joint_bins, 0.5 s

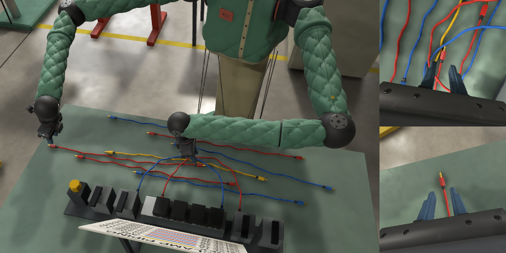R joints 70 59 -79 89 -115 88 -73, 837 -535 937, 6 -25 -97, -97 -22 0, 30. L joints 81 29 -96 107 -99 97 10, 675 39 937, -9 25 -96, 94 35 0, 27. Torso joints 756. Base. Camera 1284 293 1991, -55 -25 -79, -41 91 0

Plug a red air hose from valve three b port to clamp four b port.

120 125 125 118 124 116 125 61 123 121 122 117 122 120 123 46 127 128 128 128
